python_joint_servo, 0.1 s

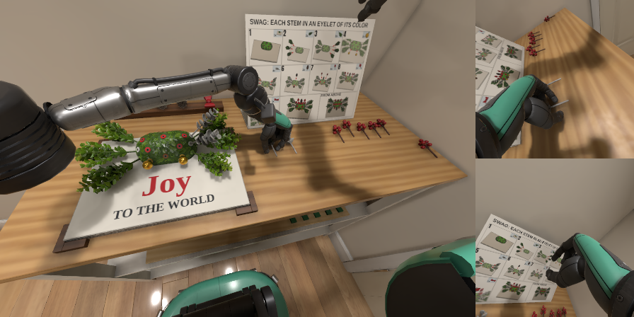R joints 150 79 -94 128 59 -87 63, 520 -327 1122, 47 -16 -87, 81 -31 50, 10, tips 15 29 124, 15 65 125, 6 44 74, -10 40 66, -21 39 59. L joints 103 0 -91 72 106 -54 -16, 477 -217 815, -15 -2 -99, -9 100 0, 10, tips 15 -29 124, 15 -65 126, 6 -43 75, -10 -40 66, -21 -39 60. Torso joints 131. Base. Head -14 36. Camera 204 -21 1156, 59 -20 -79, -23 -97 7
right.servo_j([2.611, 1.387, -1.639, 2.232, 1.030, -1.521, 1.095])
right.gripper.move(0.010)
right.move_thumb(0.015, 0.029, 0.124)
right.move_index(0.015, 0.065, 0.125)
right.move_middle(0.006, 0.044, 0.074)
right.move_ring(-0.010, 0.040, 0.066)
right.move_little(-0.021, 0.039, 0.059)
left.servo_j([1.805, 0.008, -1.592, 1.263, 1.845, -0.939, -0.281])
left.gripper.move(0.010)
left.move_thumb(0.015, -0.029, 0.124)
left.move_index(0.015, -0.065, 0.126)
left.move_middle(0.006, -0.043, 0.075)
left.move_ring(-0.010, -0.040, 0.066)
left.move_little(-0.021, -0.039, 0.060)
torso.move(0.131)
base.move(0.000, 0.000, 0.000)
head.move(-0.246, 0.629)

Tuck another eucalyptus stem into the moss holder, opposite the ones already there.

right.gripper.move(0.011)
right.move_middle(0.007, 0.043, 0.074)
right.move_ring(-0.010, 0.040, 0.065)
left.servo_j([1.811, 0.009, -1.584, 1.266, 1.846, -0.946, -0.277])
left.gripper.move(0.004)
left.move_thumb(0.015, -0.034, 0.125)
left.move_index(0.015, -0.060, 0.126)
left.move_middle(0.006, -0.044, 0.074)
left.move_ring(-0.010, -0.041, 0.066)
left.move_little(-0.021, -0.039, 0.059)
head.move(-0.247, 0.629)
